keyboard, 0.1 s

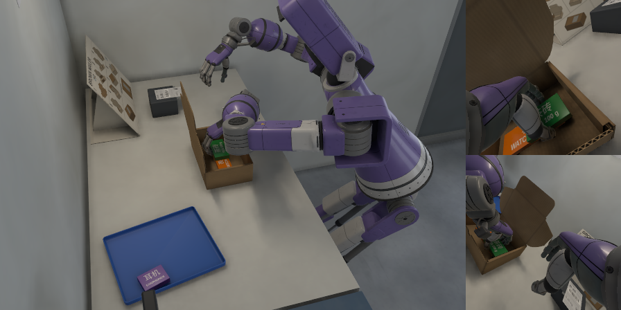R -67 859 1472, -13 98 -11, -74 -18 -65, 55, tips 15 12 125, 21 82 125, 4 82 125, -12 82 122. L -58 1029 1276, 0 100 0, 97 0 25, 53, tips 15 -10 124, 21 -78 126, 4 -78 125, -13 -77 121. Base. Camera 1063, 0 64 77, 100 0 0

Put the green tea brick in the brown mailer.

R> x1 L> z3 thumb 0 2 0 ring 0 -2 0
